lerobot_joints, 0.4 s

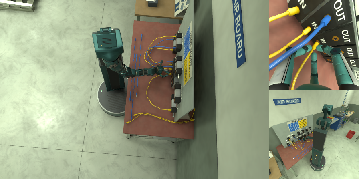R joints -91 15 62 35 -40 43, 76 550 53, 28 79 -55, 91 -3 42, 17, tips 0 -18 152, 14 8 152, -15 9 152. Torso joints 811. Base. Camera 805 -21 2122, -29 9 -95, 22 98 3
{"j1.pos": -90.6, "j2.pos": 14.6, "j3.pos": 62.2, "j4.pos": 34.7, "j5.pos": -40.0, "j6.pos": 42.8, "grip.pos": 12, "thumb_x.pos": 0.0, "thumb_y.pos": -17.6, "thumb_z.pos": 152.3, "index_x.pos": 14.0, "index_y.pos": 8.1, "index_z.pos": 152.2, "middle_x.pos": -14.9, "middle_y.pos": 8.6, "middle_z.pos": 151.8, "t1.pos": 810.6, "forward.pos": 0.0, "left.pos": 0.0, "turn_left.pos": 0.0}

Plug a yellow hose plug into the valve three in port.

{"j1.pos": -90.8, "j2.pos": 13.9, "j3.pos": 62.1, "j4.pos": 35.6, "j5.pos": -38.5, "j6.pos": 41.2, "grip.pos": 12, "thumb_x.pos": 0.0, "thumb_y.pos": -17.5, "thumb_z.pos": 152.1, "index_x.pos": 14.6, "index_y.pos": 8.6, "index_z.pos": 152.2, "middle_x.pos": -15.7, "middle_y.pos": 9.6, "middle_z.pos": 151.9, "t1.pos": 810.5, "forward.pos": 0.0, "left.pos": 0.0, "turn_left.pos": 0.0}
